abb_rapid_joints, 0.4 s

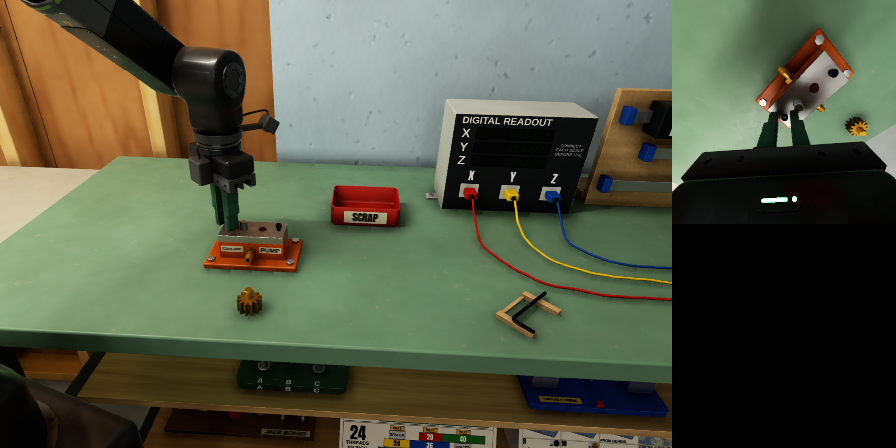R joints 2 26 101 1 53 22, 456 -74 67, 0 2 -100, -42 -91 -1, 17. Torso joints 439. Camera -69 -455 415, 82 30 -49, 35 -94 2
MoveAbsJ [1.8,25.7,101.4,1.1,53.0,22.1], vmax, fine, tool0;
g_MoveTo 17.1;
Set_torso [439.3];

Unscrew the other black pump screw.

MoveAbsJ [1.8,25.7,101.6,1.1,52.7,29.3], vmax, fine, tool0;
g_MoveTo 14.1;
